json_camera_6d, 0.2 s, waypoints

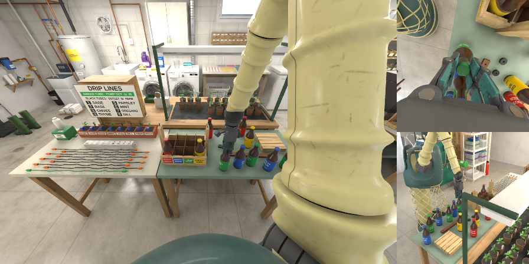R 162 95 745, 0 78 62, 4 -62 78, 27. Base. Camera 1515, 0 -78 -62
{"arm": {"position": [0.162, 0.095, 0.745], "rotation": [-0.999, -0.024, 0.030, 0.038, -0.620, 0.784], "gripper": 0.027}, "base": [0.000, 0.000, 0.000]}

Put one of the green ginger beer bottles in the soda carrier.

{"arm": {"position": [0.157, 0.037, 0.698], "rotation": [-1.000, -0.021, 0.023, 0.031, -0.622, 0.782], "gripper": 0.000}, "base": [0.000, 0.000, -0.001]}
